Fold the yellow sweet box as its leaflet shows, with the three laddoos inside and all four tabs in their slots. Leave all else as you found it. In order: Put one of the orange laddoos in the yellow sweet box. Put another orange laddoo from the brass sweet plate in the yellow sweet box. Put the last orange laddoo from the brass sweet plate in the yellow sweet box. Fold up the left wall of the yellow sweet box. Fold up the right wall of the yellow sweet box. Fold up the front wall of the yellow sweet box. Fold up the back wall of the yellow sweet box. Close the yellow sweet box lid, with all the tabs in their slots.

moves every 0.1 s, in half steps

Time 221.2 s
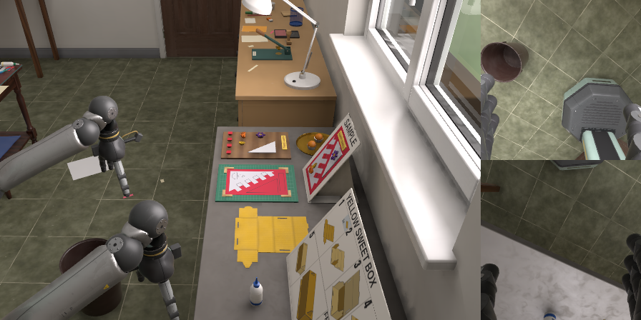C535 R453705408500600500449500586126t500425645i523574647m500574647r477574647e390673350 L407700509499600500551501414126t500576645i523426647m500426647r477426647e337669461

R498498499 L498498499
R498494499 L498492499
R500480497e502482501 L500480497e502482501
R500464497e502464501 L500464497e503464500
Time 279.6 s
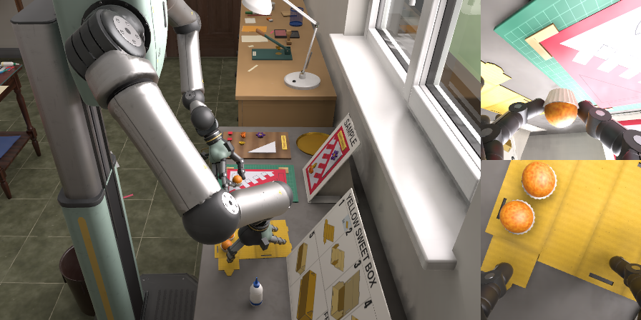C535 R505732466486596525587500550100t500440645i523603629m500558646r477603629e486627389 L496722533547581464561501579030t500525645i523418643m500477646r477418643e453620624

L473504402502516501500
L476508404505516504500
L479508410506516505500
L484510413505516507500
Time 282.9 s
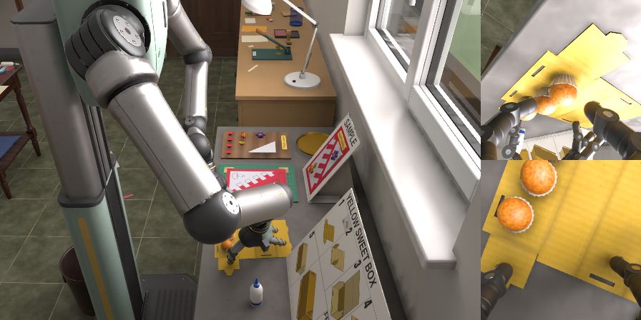C535 R505733466485596525586500551100t500440645i523603629m500558646r477603629e487628390 L487728495534584457578501563047t500533645i523398629m500468646r477398629e463639601

R499512502 L498464509519496518500
R497510500 L497482510516488521500t500501500
R497510500t500501500 L494496513515482523500
R497514500 L493500515515480526500
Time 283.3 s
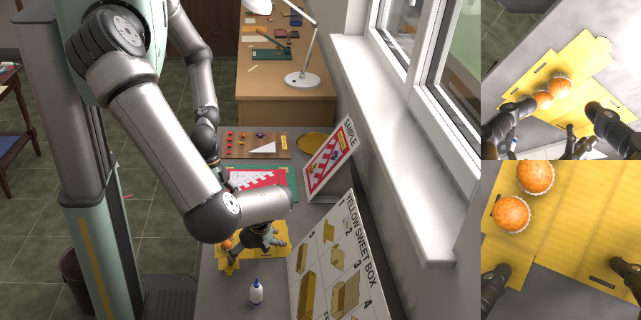C535 R506734466485596525586500551101t500439645i523603629m500557646r477603629e487628390 L487722498523593471572504569049t500534645i523398629m500468646r477397629e463641599

R497516500t500502500m500501501 L492502516515478526500
R496516499t500503500 L489504519514478524500
Rm500502501 L490506521514480524500t500499500
Rt500504500m500503501 L495508522515480526500
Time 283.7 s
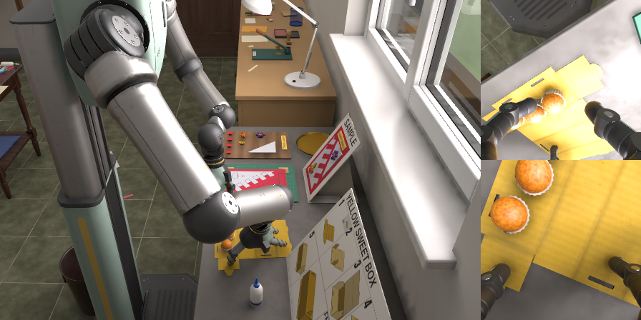C535 R506735466486596526586499551101t500438644i523603629m500557646r477603629e487628390 L484723502509598482560509580049t500534645i523398629m500468646r477397629e455648589

L498512524515480523500
Rt500505501 L498518524512482520500e513512459
Rm500503501 L497526526507488514500e526496493
Rt500506501 L499532526505496507500e519490518
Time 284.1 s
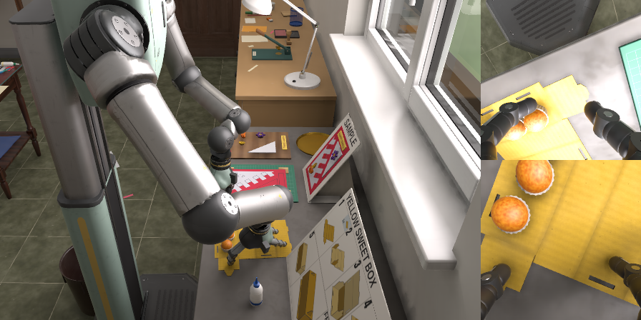C535 R506735466486596526586499550101t500438644i523603629m500557646r477603629e486629390 L484726507497600491548510587048t500534645i523398629m500468646r477397629e456651582

Rt500506502 L500528521
Rm500504501 L499514510
Rt500507502
hold
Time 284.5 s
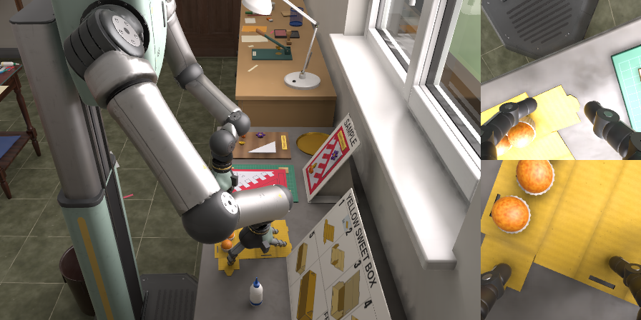C535 R506734466486596526586499551101t500439644i523603629m500557647r477603629e486628390 L484730510496600492548509587048t500534645i523398629m500468646r477397629e457650584

hold
Rt500507502 Lt500502501m500498501
Lt500513504m500488503
Lt500524504m500473503
Lt500534501m500465500
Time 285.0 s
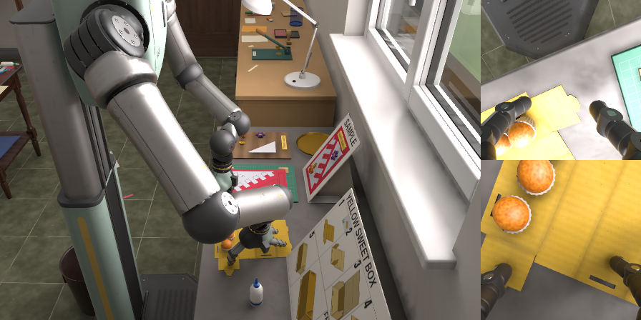C535 R506734466485596526586500551101t500439645i523603629m500558647r477603629e486628390 L484730510496600492548509587069t500543648i523398629m500456649r477397629e457650584

Lt500531497m500470497
hold
Rt500507502 Lt500513497m500492498
hold
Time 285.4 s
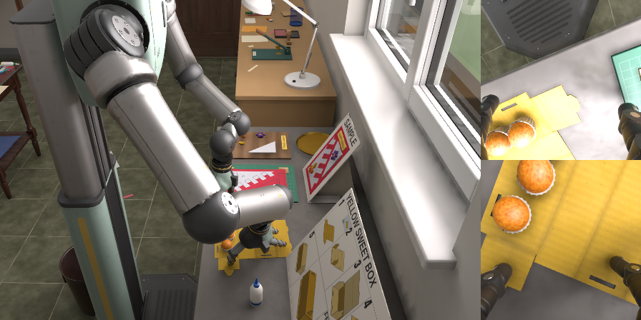C535 R506734466485596526586500551101t500440645i523603629m500558647r477603629e486628390 L484730510496600492548509587126t500572646i523398629m500427647r477397629e457650584

Rt500508501m500504500
R497516500 L498500499t500497499m500504500
L494500498t500495499m500505500
R499514502 L493500496t500492499m500508500
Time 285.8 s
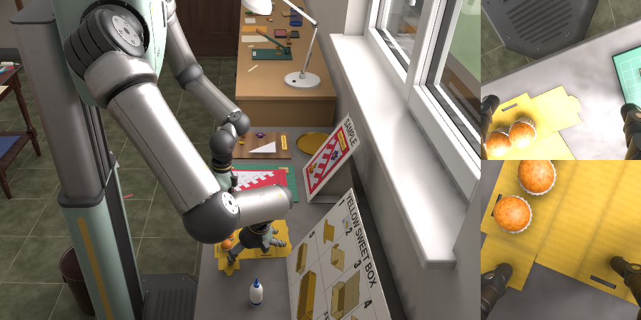C535 R506734466485596525586500551101t500440645i523603629m500558647r477603629e486628390 L484730510496600492548509587124t500572646i523398629m500430647r477397629e456650584

R499514502 L494500498t500497499m500504499
L495500496t500495500m500506500
Lt500493500m500504500
Lt500492500m500505500
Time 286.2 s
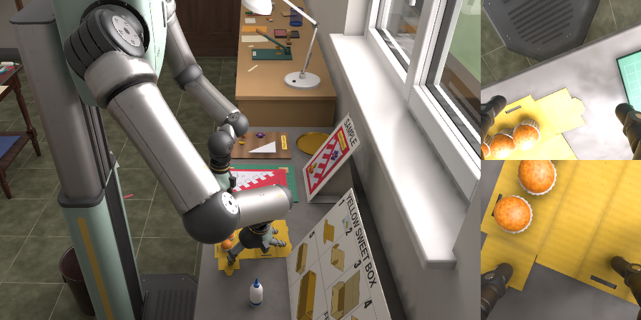C535 R505734466485596525586500551101t500440645i523603629m500559647r477603629e486628390 L483730509496600492548509587112t500566645i523398629m500436647r477397629e456650583

Lt500492500m500506500
Rm500502501 Lt500492500m500508500
L499500502t500493500m500505500
Lm500505500
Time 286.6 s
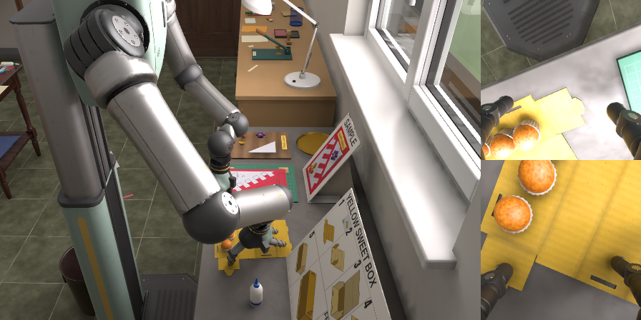C535 R505734466485596525586500551101t500441645i523603629m500559647r477603629e486628390 L483730509496600492548509587095t500557645i523398629m500444647r477397629e456650584

Lt500501500m500504500
Rm500502500 L500500500t500500499m500503500
Lt500499500
Lt500495500i500501501m500510500r500501501
Lt500499500i500499500m500501500r500499500
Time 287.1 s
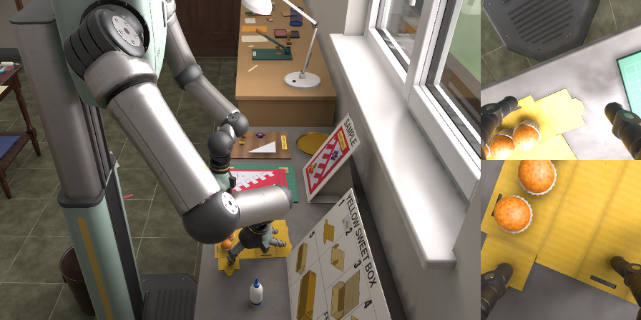C535 R505734466485596525586500551101t500441645i523603629m500559647r477603629e486628390 L483731509496600492548509587088t500555645i523398629m500449647r477397629e456650584

L499500502t500497500m500503500
Rm500501500 L499502502t500495500m500503500
Rt500506500 L500506503t500492500m500505500
L502510504t500489495m500506498
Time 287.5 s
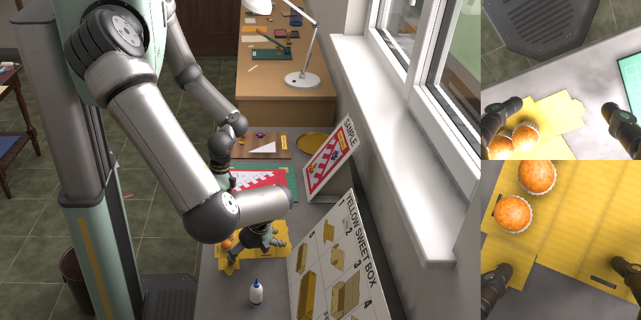C535 R506734466485596525586500551101t500440645i523603629m500559646r477603629e487628390 L483731509496600492548509587079t500551645i523397629m500454647r477398630e456650584

L503512505t500490493m500507493
Rt500507501 L503514505t500492492
L503516503t500494492m500507491
L501516498t500496494m500504493
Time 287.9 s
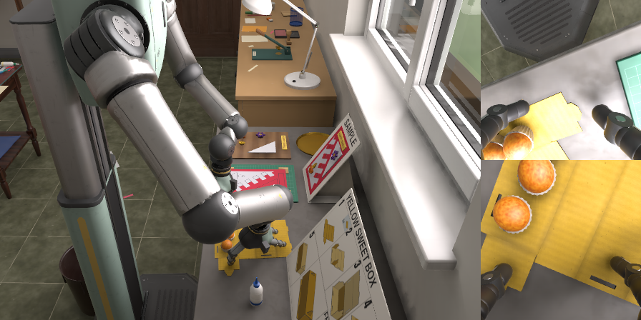C535 R506735466485596526586500551101t500440644i523603629m500559646r477603629e486628390 L483734510496600492548509587060t500540638i523397629m500462639r477398630e456650585

Rm500501501 L501520496m500504494
L502520494t500499497m500504494
Rt500507502 L501516493t500499498m500503496
L499512492t500499497
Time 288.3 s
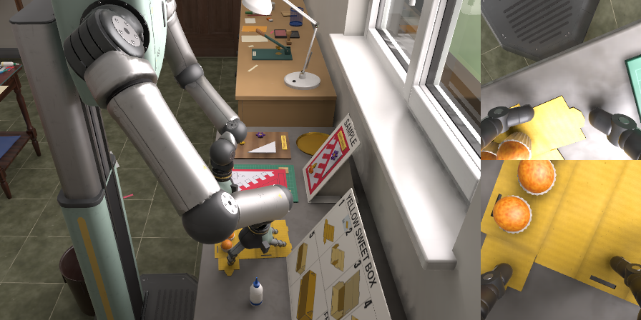C535 R506734466486596526586500551101t500440644i523603629m500558646r477603629e486628390 L484738509496600492548509587050t500536631i523397629m500468632r477398630e457650584

L498508490t500498498
Rm500500501 L498504490t500497503i500503502m500506498r500501501
L501502490t500493502i500506505m500512495r500504503
L500500487t500500502i500499500m500499500r500499499
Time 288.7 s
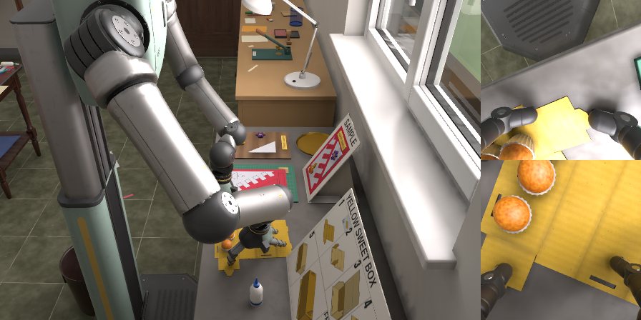C535 R506734466485596525586500551101t500440645i523603629m500558647r477603629e486628390 L484739508496600493548508588044t500535630i523400631m500473629r477399631e457650582

Lt500499499
L500502487
Rt500508501 L501498490t500497498
L501494490t500496498
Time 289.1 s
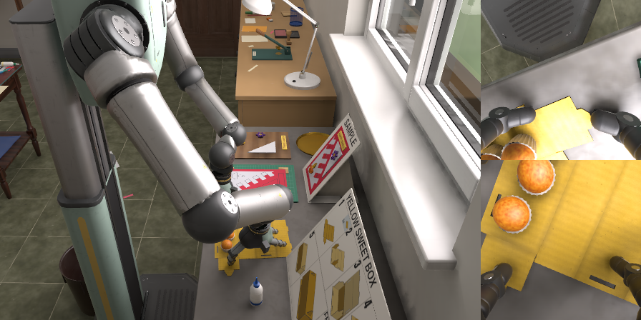C535 R506734466485596525586500551101t500440645i523603629m500558647r477603629e486628390 L484739507496600493547508588051t500537630i523398629m500469631r477398629e457651582

L502492491t500494498
hold
L502496491t500493498
Lt500492498
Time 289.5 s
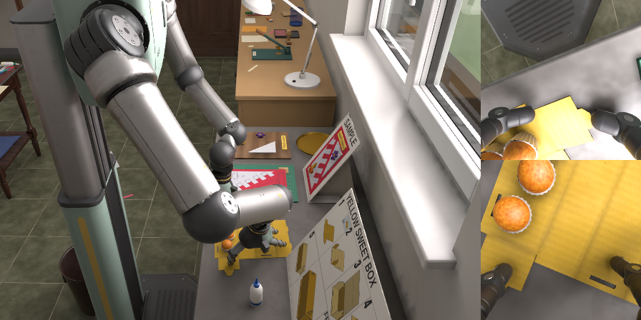C535 R506734466485596525586500551101t500440645i523603629m500558647r477603629e486628390 L484738507496600492547509588051t500537629i523397629m500468631r477397629e457651582

hold
Lt500491498
Rt500508501
Lt500490498
L501496490t500490499
L501490490
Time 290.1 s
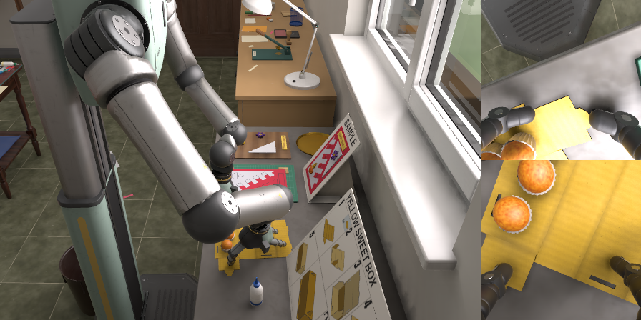C535 R506734466485596525586500551101t500440645i523603629m500558647r477603629e486628390 L484738507496600492547509588049t500535630i523397629m500468631r477397629e457651582

L499486489
L499482486t500491499
Rt500509501 L499480483t500491499
L500478482
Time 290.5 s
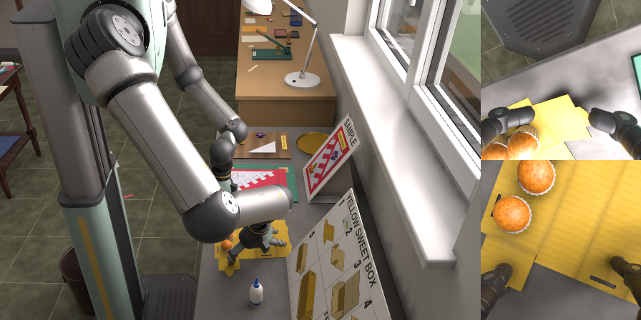C535 R506734466485596525586500551100t500440645i523603629m500558647r477603629e486628390 L484735507496600492547509588049t500535632i523397629m500468631r477397629e457651581

L501476477
L500472472
Rm500500501 L503470466
Rm500499500 L502474463t500492499
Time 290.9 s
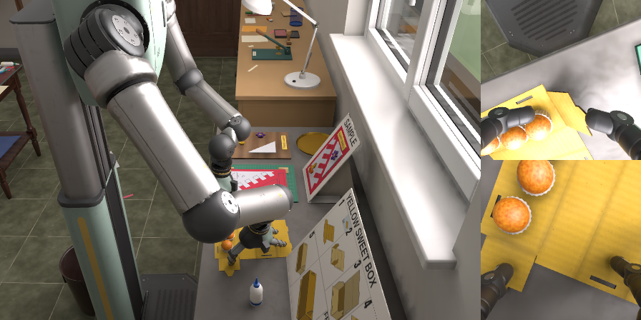C535 R506734466485596525586500551100t500441645i523603629m500558647r477603629e486628390 L484729503496600492547509588045t500532630i523397629m500468631r477397629e457652577

Rt500507502m500499500 L499478460
L499486457t500495500
L501490462t500499501e523502467
Rm500500501 L501494464t500502501e531496476
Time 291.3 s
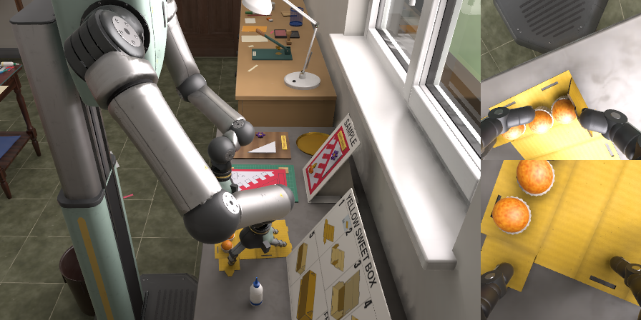C535 R506734466485596525586500551100t500441645i523603629m500558646r477603629e487628391 L484726494496600492548509587041t500527630i523397629m500468631r477397629e460653569

L502500473t500503501e524496481
Rt500507501 L500500484t500504501
L498500496t500505500
Lt500505500
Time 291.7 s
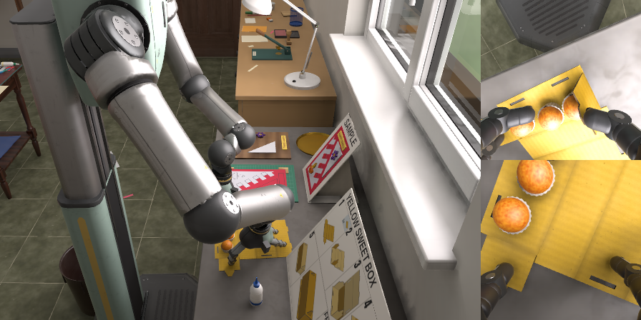C535 R506734466485596525586500551100t500441645i523603629m500558646r477603629e487628391 L484726491496600492548509587045t500531631i523397629m500468631r477397629e463653566

Rt500506501 Lt500505500
hold
hold
Lt500501499
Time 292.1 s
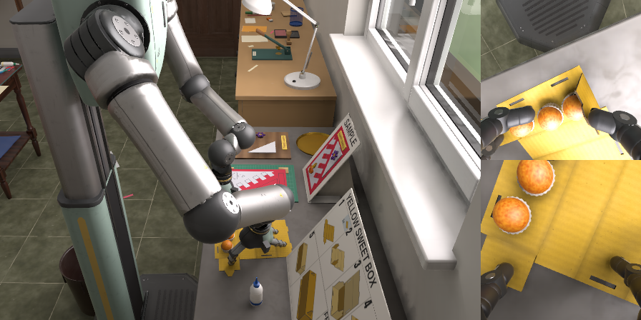C535 R506734466485596525586500551100t500441645i523603629m500558646r477603629e487628391 L484726491496600492548509587049t500535631i523397629m500468631r477397629e463653566

Rt500505500m500499501 L500500503t500499498
hold
hold
hold
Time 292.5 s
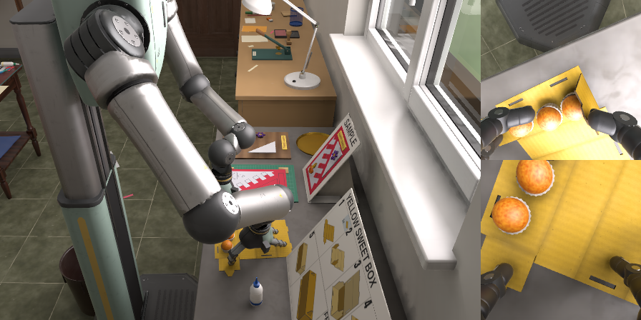C535 R506734466485596525586500551100t500441645i523603629m500558646r477603629e487628390 L484726491496600492548509587048t500534629i523397629m500468631r477397629e463653566

L485488508497502495500t500500501m500498502
L470478514495504491500t500501503m500498503
L463480510493504489500t500505507m500494507
L463484500492506491500t500504506m500499502
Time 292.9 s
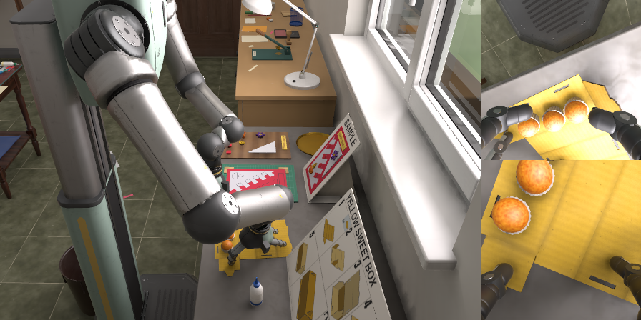C535 R506734466485596525586500551100t500441644i523603629m500558646r477603629e486628390 L479723493502599488551509586055t500537634i523397629m500464635r477397629e459653573

L464492493494506492500t500504505m500496505
Rt500505502 L469498487494506492500m500500501
L469500484491508492500t500503503m500496505
R496512502m500500501 L469500481491508492500t500501502m500500501
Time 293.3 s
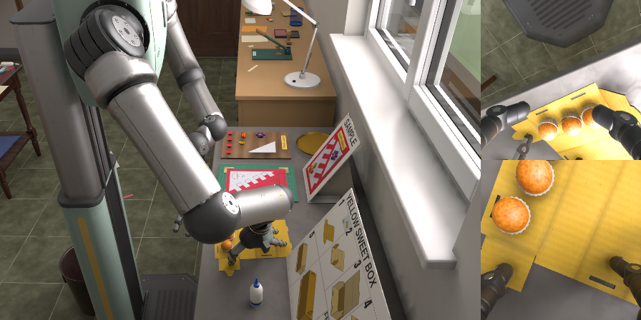C535 R506734466485596525586500551100t500440645i523603629m500558647r477603629e487628390 L472722489507598482556511582061t500541638i523397629m500461639r477397629e458651580

R494504500 L470504480491506492500t500502503m500497505
R494494500500500500500t500504501m500501501 L473506480491506492500t500500501m500500501
R494484500500494497500 L480506478489506491500t500503503m500496505
R493478499498488493500t500496500m500502500 L482508477491506489500t500500501m500499501
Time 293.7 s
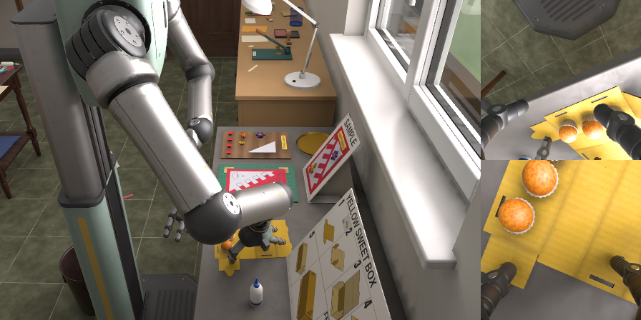C535 R505732466486596524584499554098t500444646i523603629m500559647r477603629e487628390 L467723484512596476560512579067t500543641i523397629m500459643r477397629e466648583

R487484500495478491500t500494499m500502499e511488496 L486510476491506489500t500503504m500496505
R484490497493470486500t500494499m500502499e513490500 L489512473489506488500t500500501m500500501
R485494490493468484500t500494499m500503499e505490497 L493512468489504488500t500503503m500496503
R481494482491468482500t500497499m500501500 L494512464489504488500t500500501m500500501
